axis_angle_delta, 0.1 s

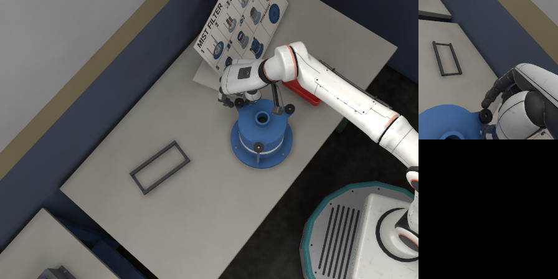R 653 -203 1052, 0 0 -100, 100 9 0, 14, tips 12 43 176, 30 93 178, 10 63 99, -14 59 88, -31 58 80. Camera 474 298 2308, 18 -27 -95, -95 -29 -9

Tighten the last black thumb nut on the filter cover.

position: 0.0 0.0 0.0; gripper: 0.2; thumb: -1.2 0.9 0.0; index: 1.1 -0.9 0.0; middle: 0.0 0.0 -0.1; ring: 0.0 0.0 0.0; little: 0.0 0.0 0.0
